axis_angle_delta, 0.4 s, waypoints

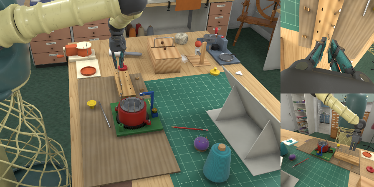R 624 15 149, -1 -1 -100, -98 18 1, 16. Base. Camera 219 -1276 919, 31 75 -58, 92 -38 0

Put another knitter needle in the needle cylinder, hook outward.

position: -0.2 0.0 -4.6; rotation: 0.30 -0.93 0.23 0.4
base: 0.0 0.0 0.0
